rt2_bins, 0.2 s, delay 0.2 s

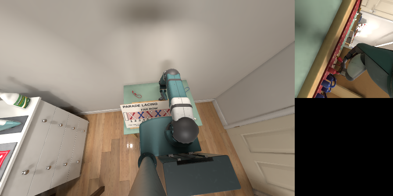R 363 2 50, -64 64 -43, -71 -71 0, 0, tips 18 38 107, 19 52 108, 7 45 63. Base. Head -6 63. Camera 2 167 965, 45 -4 -89, -10 -100 0

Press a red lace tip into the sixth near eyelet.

0 130 126 127 128 128 126 255 128 128 128 129 127 127 128 128 128 128 128 128 128 128
